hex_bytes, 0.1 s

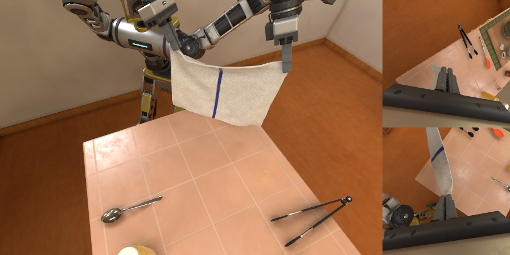R -51 313 524, 40 88 -26, -37 -10 -92, 4. L 246 312 414, 27 90 -35, -39 -23 -89, 3. Camera 628, -1 81 58, 100 2 0

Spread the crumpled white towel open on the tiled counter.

800800800800800800FFF800800800800800800FFF
